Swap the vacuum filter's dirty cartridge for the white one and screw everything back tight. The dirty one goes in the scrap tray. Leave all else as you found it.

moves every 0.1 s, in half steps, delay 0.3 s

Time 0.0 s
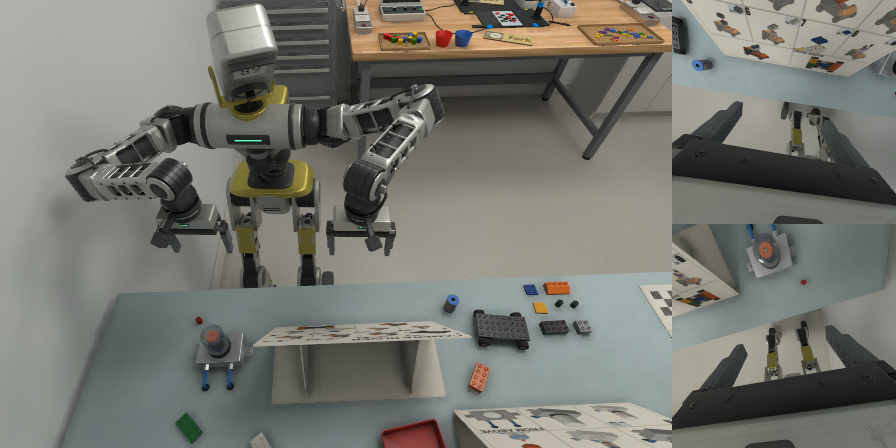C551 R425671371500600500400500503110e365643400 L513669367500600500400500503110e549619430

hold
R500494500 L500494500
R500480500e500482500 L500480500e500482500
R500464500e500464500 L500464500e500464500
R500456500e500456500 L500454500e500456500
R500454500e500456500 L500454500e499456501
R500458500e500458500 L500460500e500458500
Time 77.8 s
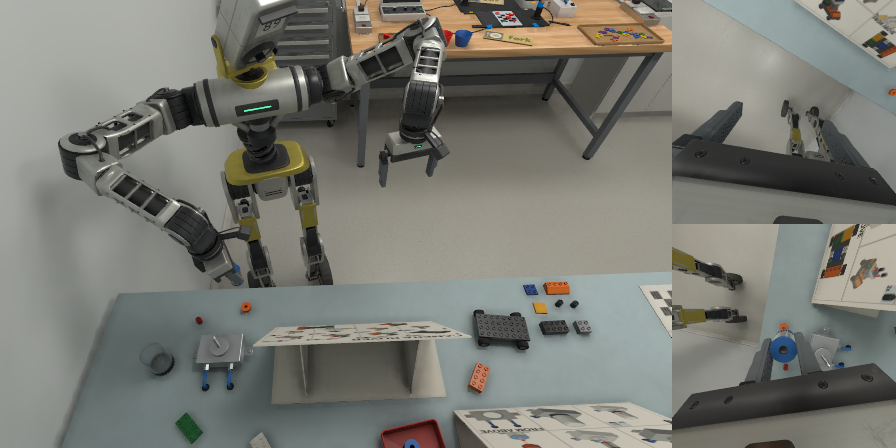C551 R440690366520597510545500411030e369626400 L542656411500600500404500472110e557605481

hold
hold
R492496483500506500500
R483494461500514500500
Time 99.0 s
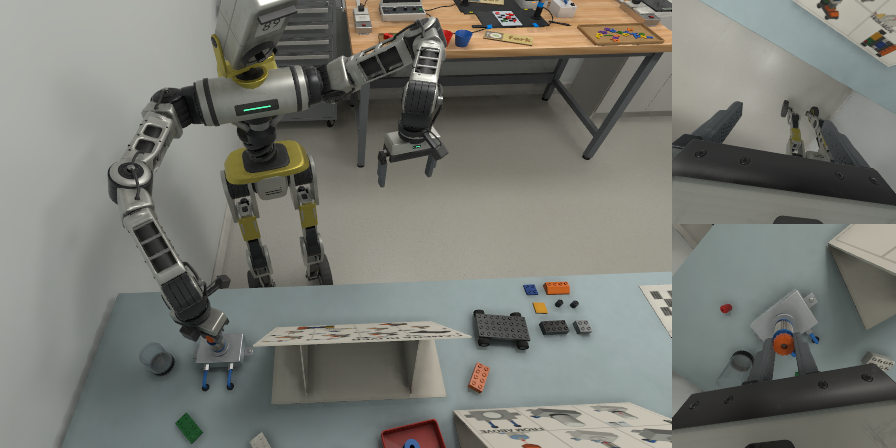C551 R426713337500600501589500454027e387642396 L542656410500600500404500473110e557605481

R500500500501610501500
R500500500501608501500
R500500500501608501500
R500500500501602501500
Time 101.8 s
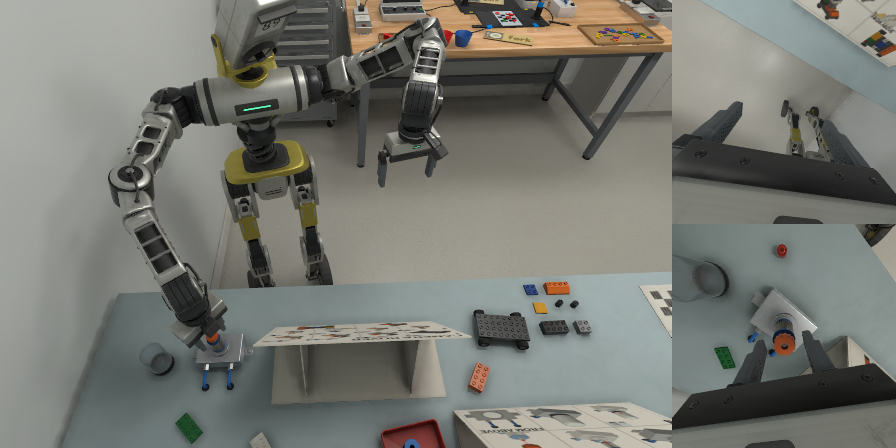C551 R426714337499600500550500587051e387645396 L542656410500600500404500473110e557605481

R500500500500392500500
R500500500500392500500
R500500500500390500500e500498500
R500500500499406499463
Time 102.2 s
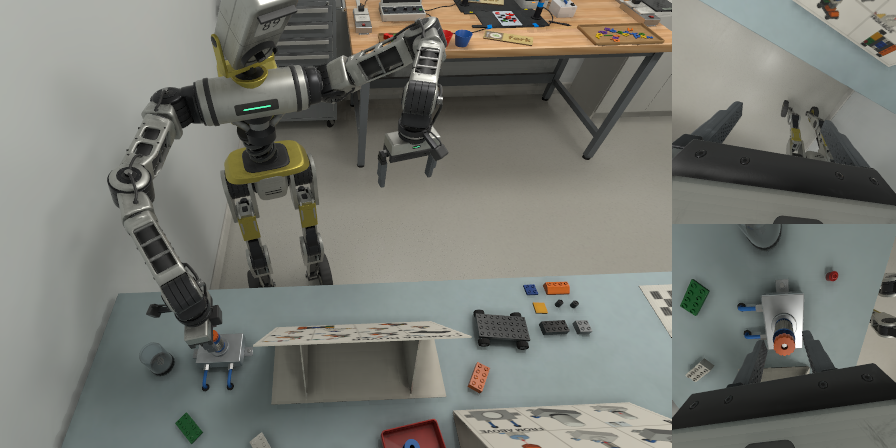C551 R426714337500600500469500595051e387646396 L542656410500600500404500473110e557605481

R500500500500484500500
R500500500500566500500
R500500500500602500500
R500500500501610501500
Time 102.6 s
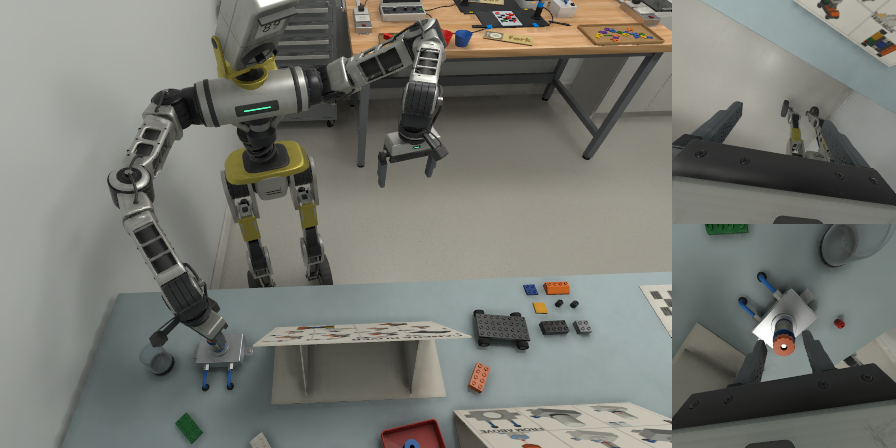C551 R426714337500600500410500545046e386646396 L542656410500600500404500473110e556606481

R500500500501610501500
R500500500500610500500
R500500500500610500500e501490499
R501500499500608500500
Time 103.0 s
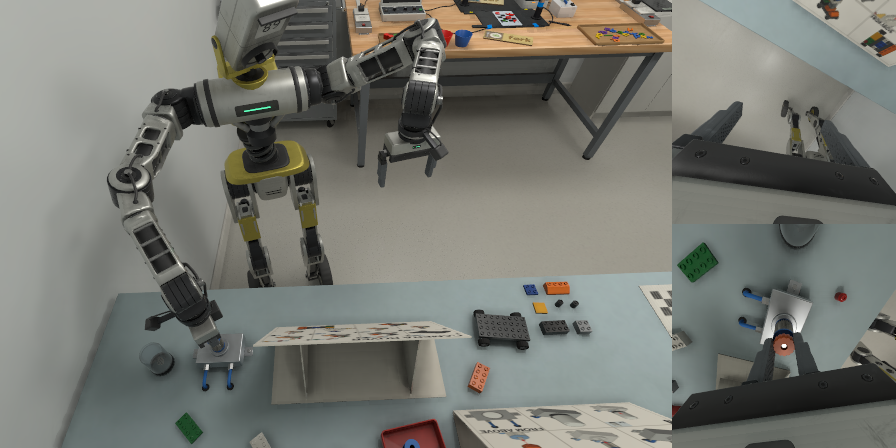C551 R426714337500600500455500590027e387646396 L542656410500600500404500473110e556606481

R501500499500608500500
R501500499501610501500
R500500497501610501500
R500500497500608500500
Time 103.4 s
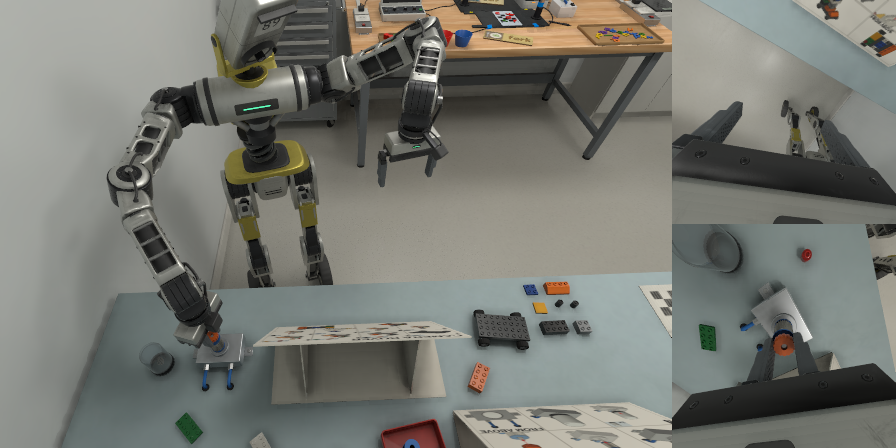C551 R426714337500600500537500593027e387644396 L542655410500600500404500473110e557605481

R500500497499608501500
R499500499499610501500
R499500499499610501500
R499500499499610501500
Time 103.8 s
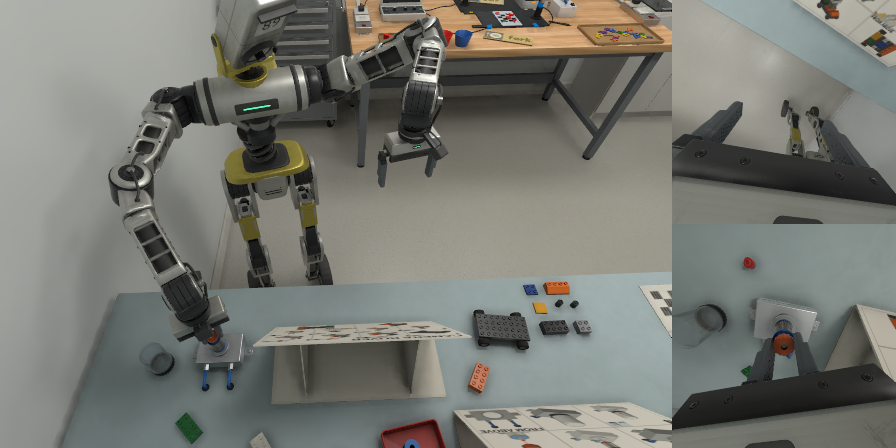C551 R426714337500600501594500535027e387644396 L542656411500600500404500473110e557605481

R499500499500610503500
R497500497501608501500e510488502
R497500497501608501500
R497500497500610503500
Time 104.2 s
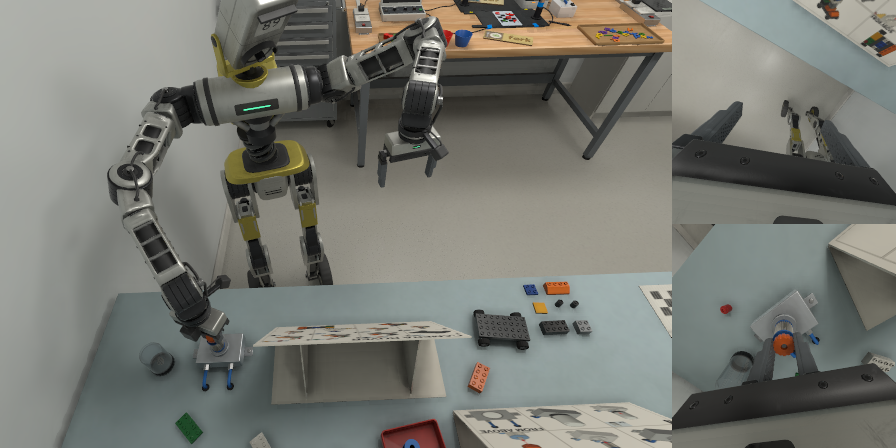C551 R426714337500600501589500454027e387643396 L542656410500600500404500473110e557605481

R499500499500610503500
R497500500501610501500
R497502500501608501500
R497502500501600501500
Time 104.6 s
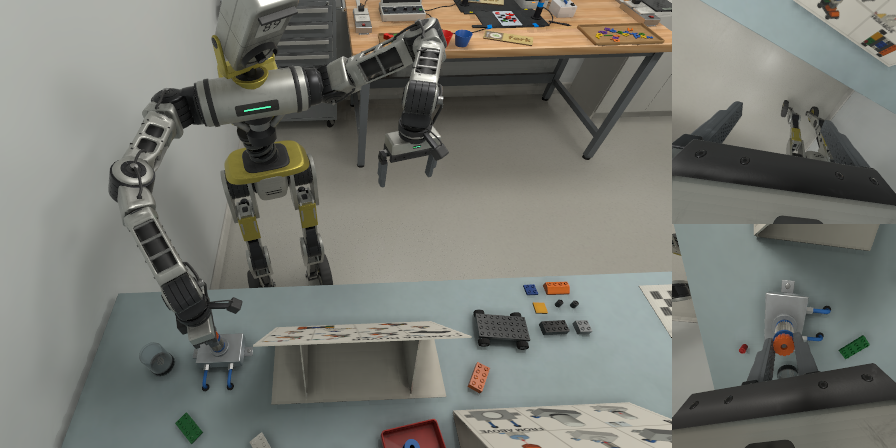C551 R426714337501600501526500403027e388641396 L542656411500600500404500473110e557606481

R497502500501564501500
hold
hold
hold
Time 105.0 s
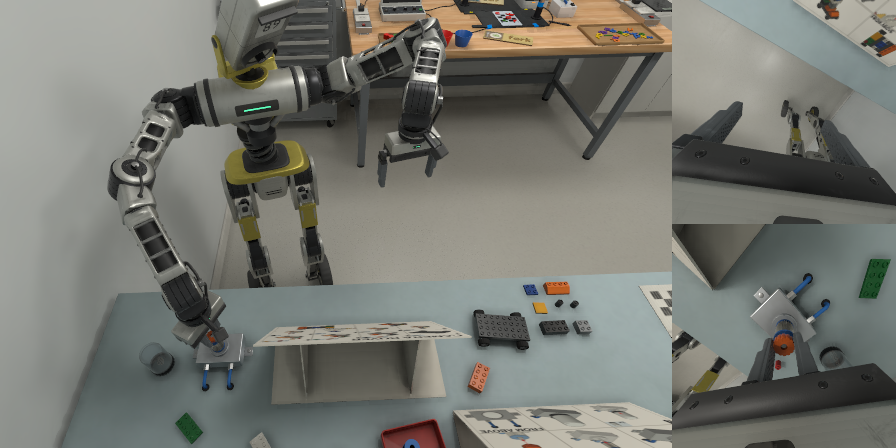C551 R426714337501600500448500415027e389640396 L542656411500600500404500473110e557606481

R497500500501456501524
R497500500501412501500
R499502501500396500500
R501502501501396499500
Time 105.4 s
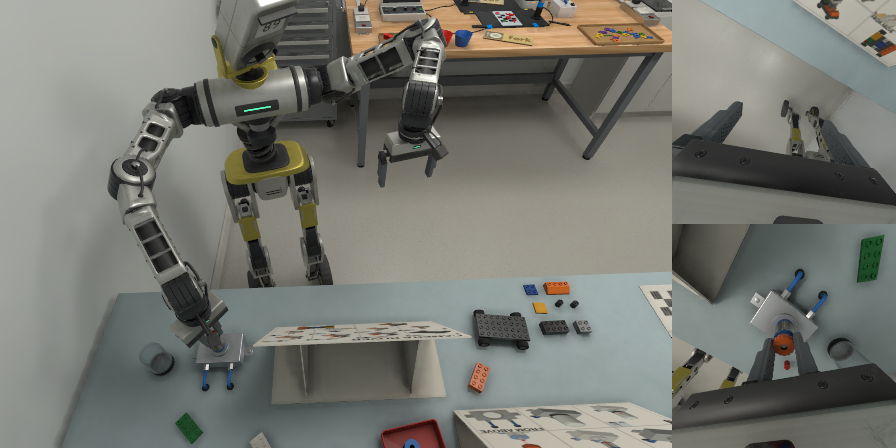C551 R426714337501600500439500420027e389640396 L542656411500600500404500473110e557606481

R501500501500398500500
R501500501500398500500
R500500500500396500500
R500500500500396500500
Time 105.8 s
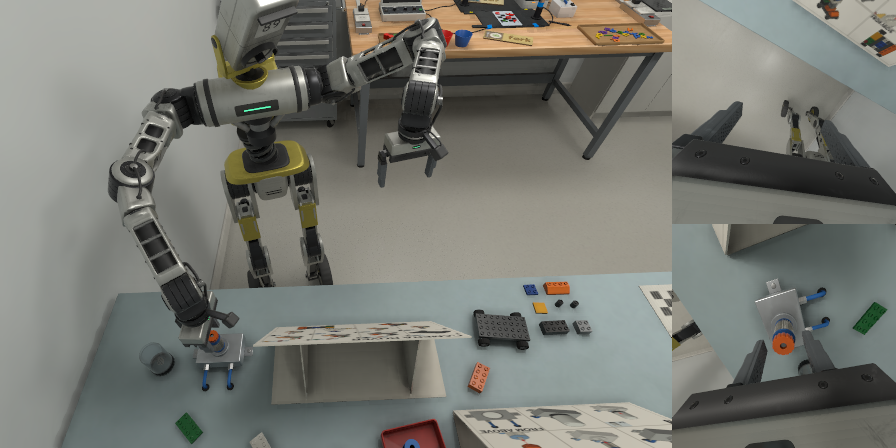C551 R426714336500600501507501400051e388642396 L542656410500600500404500473110e557606481

R500500500500398500500
R500500500500398500500
R499500499500398497500
R499500499500396497500
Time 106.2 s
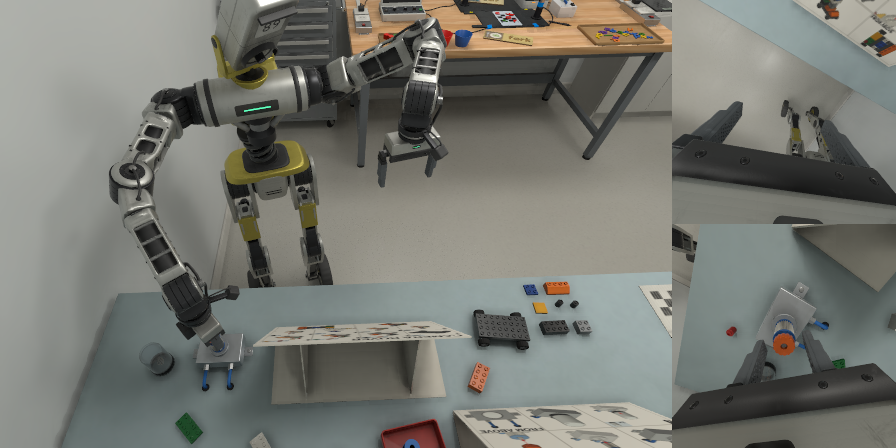C551 R426714337500600501576501435051e388643396 L542656410500600500404500473110e557606481

R500500500500396500500
R500500500500398500500
R503500500500398500500e500498500
R500500500499398499500
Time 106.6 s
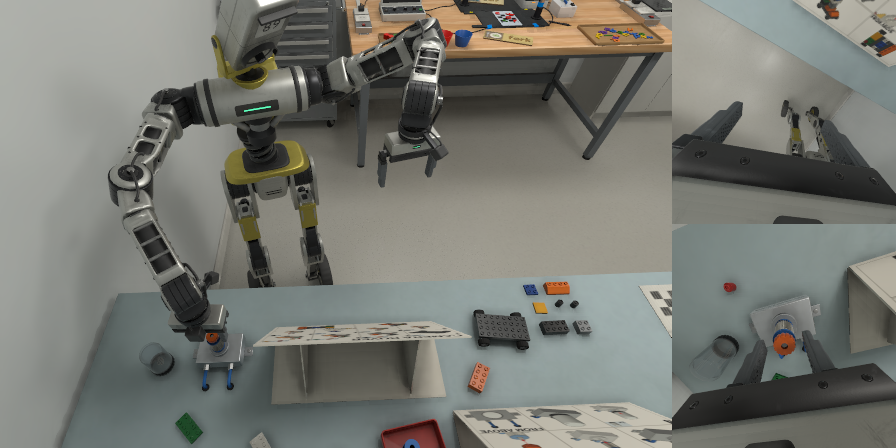C551 R426714336500600501600499508051e387644396 L542656410500600500404500473110e557606481

R500500500499396499500
R499502499500396500500
R501500501500398500500
R501500501500398500500
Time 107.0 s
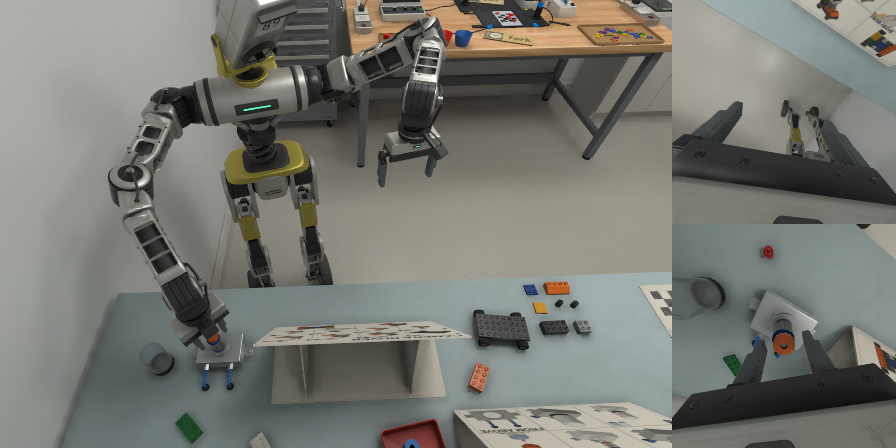C551 R426714337500600500564500577051e387644396 L542656410500600500404500473110e557605481

R500500500500398500500
R500500500500396500500
R500500500500396500500
R500500500501398499500
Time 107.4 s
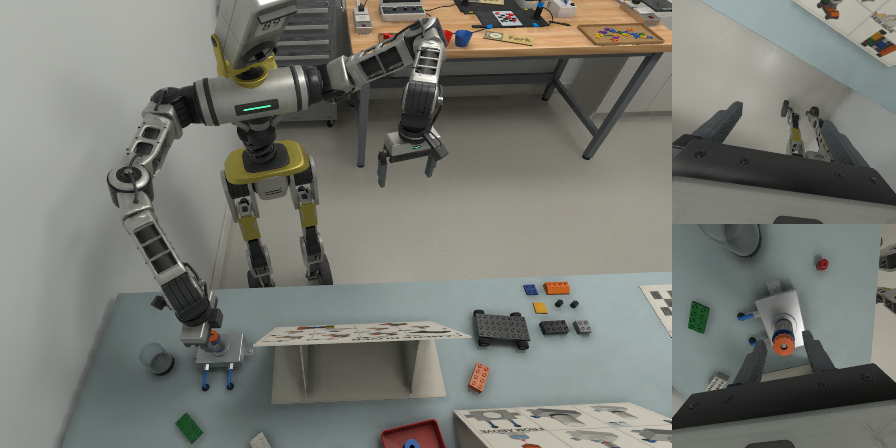C551 R426714337500600500491500600051e387645396 L542656410500600500404500473110e557605481

R500500500501398499500
R499500499500398500500
R499500499500398500500
R500500500500404500500
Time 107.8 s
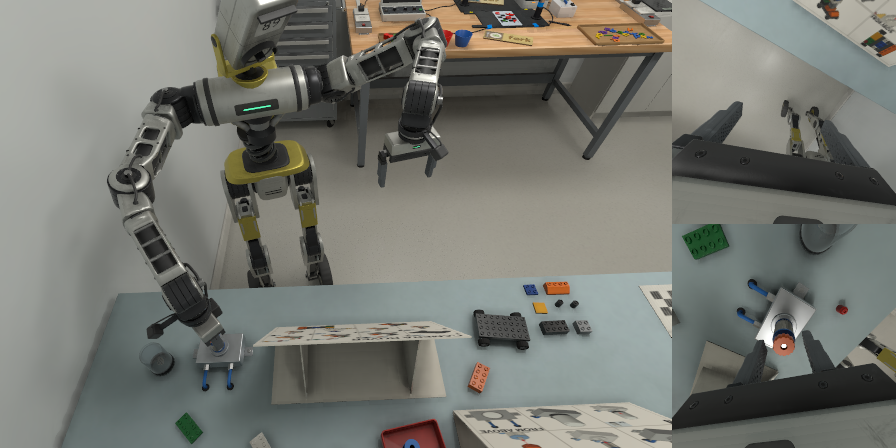C551 R426714337500600500423500563051e387646396 L542656410500600500404500473110e557605481

R501500501500440500500
R500500500500480500500
hold
hold
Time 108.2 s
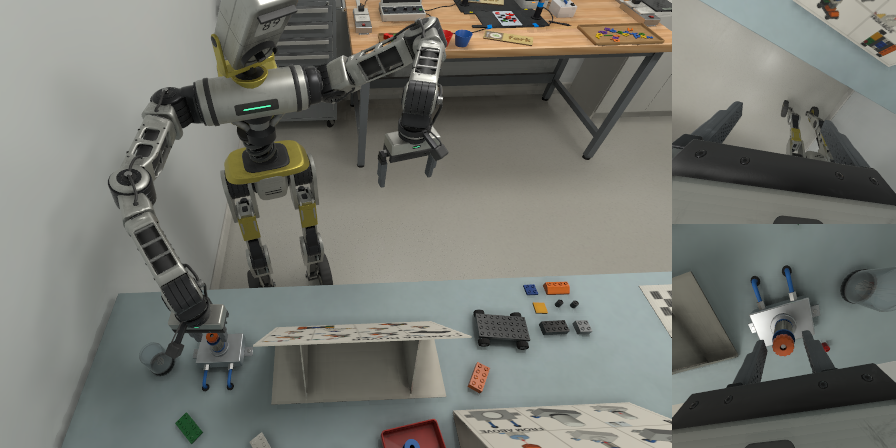C551 R426714337500600500400500492051e387647396 L542656410500600500404500473110e557605481

R500500500500546500463e499494501
R500500500500592500500
R500500500500608500500
R499500499500610500500
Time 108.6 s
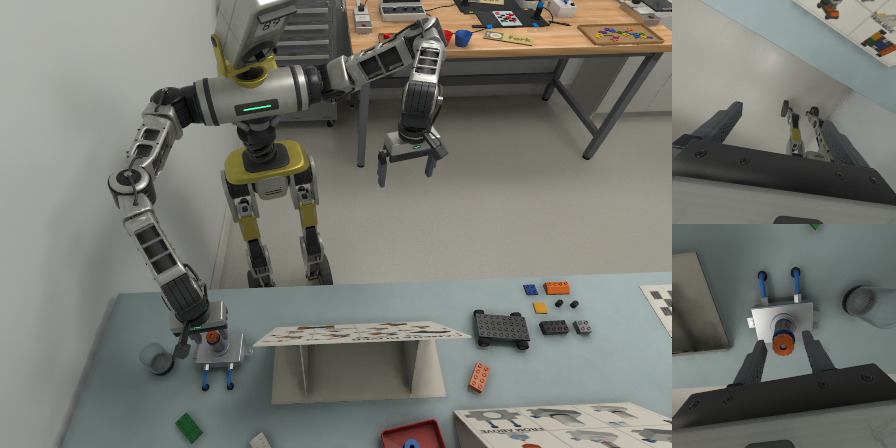C551 R426714337500600500401500483051e387647396 L542656410500600500404500473110e557605481

R500500500500610500500
R500500500500608500500
R500500500501608501500
R500500500501610501500e507490499
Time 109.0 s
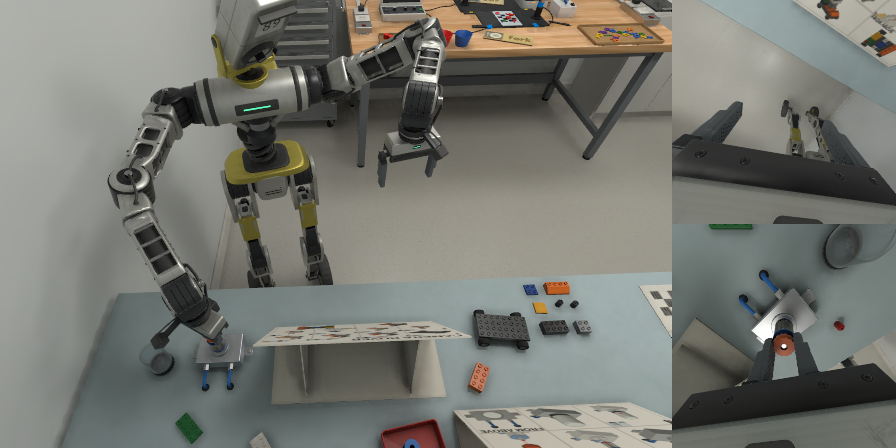C551 R426714337500600500417500556026e387647396 L542656411500600500404500473110e557605481

R500500500501610501500
R500500500501608501500
R500500500501608501500
R499500499501610501500
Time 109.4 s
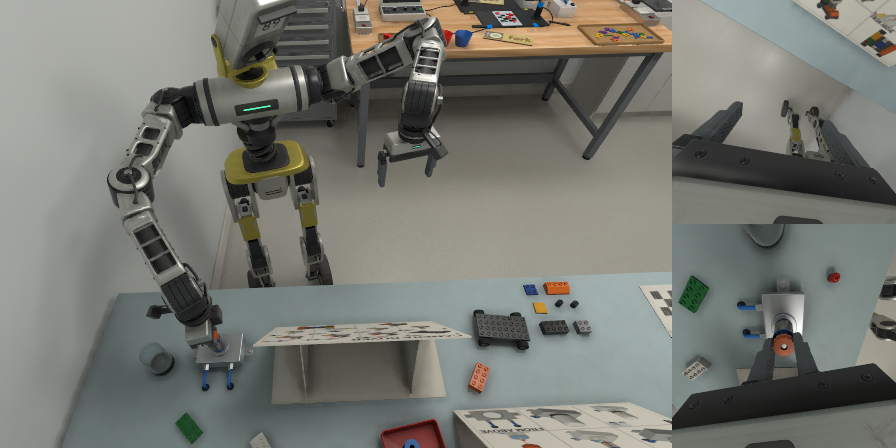C551 R426714337500600500486500599026e387645396 L542655411500600500404500473110e557605481

R499500499501610501500
R499500499501608501500
R499500499501608501500
R499500499500610500500
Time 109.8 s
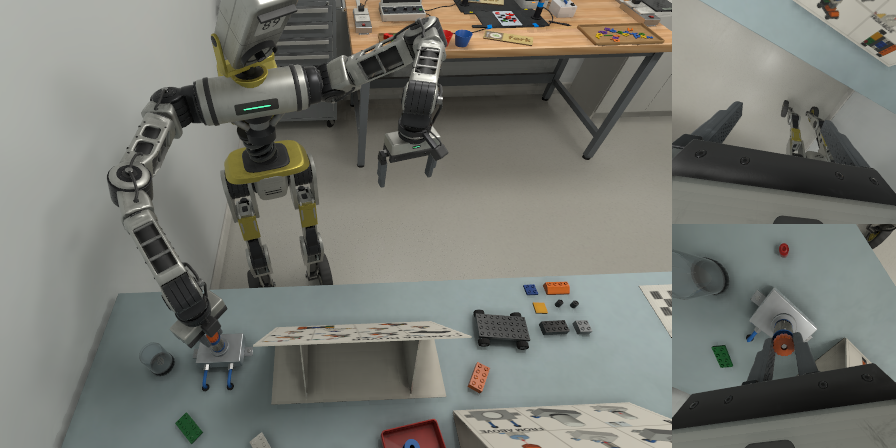C551 R426714337500600500564500577026e387645396 L542656411500600500404500473110e557605481

R499500499500610500500
R499500499501610501500
R499500499501610501500
R499500499501604501500e507490502
